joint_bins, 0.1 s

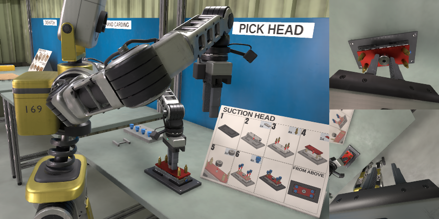R joints 129 59 -100 105 -64 108 -132, 379 -278 372, 0 0 -100, 0 -100 0, 40. L joints 82 26 -103 108 -102 77 93, 373 58 61, 0 0 -100, -16 99 0, 29. Torso joints 478. Base. Camera 133 -929 563, 19 94 -27, 98 -19 3

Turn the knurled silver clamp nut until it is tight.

128 128 128 128 128 128 128 94 130 128 125 128 130 125 85 0 128 128 128 128
